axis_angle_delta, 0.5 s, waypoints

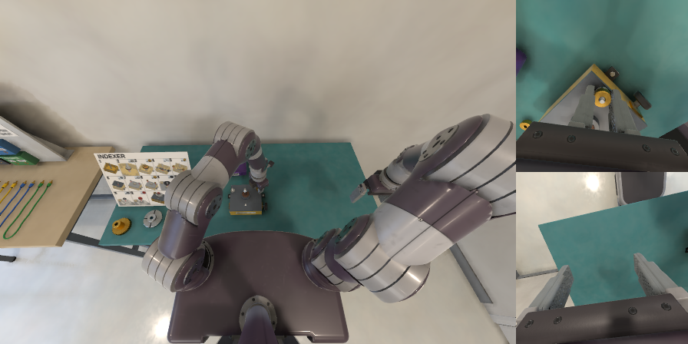R 266 -393 305, 0 0 -100, 0 100 0, 94. L 422 -5 79, 1 -1 -100, -80 -60 0, 25. Base. Head 0 57. Camera 12 -1 870, 54 0 -84, 0 -100 0

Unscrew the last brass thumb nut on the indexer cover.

right position: 0.0 -0.1 0.0
left position: 0.0 -0.1 0.0; rotation: 0.04 0.04 -1.00 1.8; gripper: 4.0
base: 0.0 0.0 0.0
